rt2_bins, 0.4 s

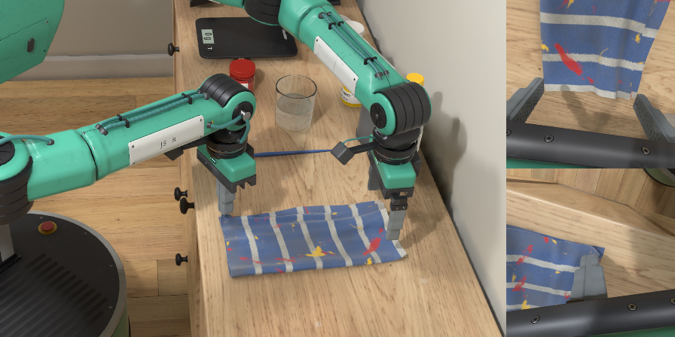R 584 98 843, 5 -2 -100, -95 32 -6, 0. L 798 255 860, 2 3 -100, -72 69 1, 110. Camera 1205 -696 1788, -44 62 -65, 79 62 5

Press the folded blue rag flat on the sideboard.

0 127 128 117 132 138 128 255 128 128 128 128 128 128 0
